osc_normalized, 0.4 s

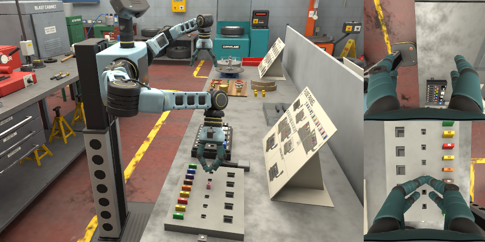R 414 -438 952, -5 -41 -91, -99 11 1, 0, tips 19 -3 130, 19 6 132, -19 17 131, -19 -17 131. L 381 309 1129, 0 0 -100, 99 -11 0, 112, tips 19 66 131, 19 -66 131, -19 -66 131, -19 66 131. Base. Camera 396 -1248 1473, -8 91 -40, 100 8 -1

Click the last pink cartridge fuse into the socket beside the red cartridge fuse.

[-0.008, -0.133, -0.170, 0.000, 0.000, 0.000, 1.00, 0.000, 0.000, 0.000, 0.000, 0.000, 0.000, 0.000, 0.000, 0.000, 0.000, 0.000, 0.000, 0.000, 0.000, 0.000, 0.000, 0.000, 0.000, -1.00, 0.000, 0.000, 0.000, 0.000, 0.000, 0.000, 0.000, 0.000, 0.000, 0.000, 0.000, 0.000, 0.000, 0.000, 0.000]
